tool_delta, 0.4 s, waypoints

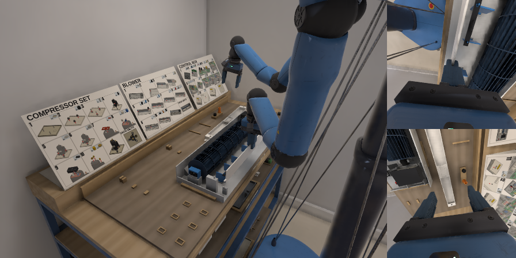R 202 404 1336, -10 99 14, -84 -15 53, 75. L 245 557 907, -1 100 1, -83 -1 57, 3. Base. Camera 666, -1 46 89, 100 2 0

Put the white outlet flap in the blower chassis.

R500500500500500500500 L499500510501500500497 B500500500
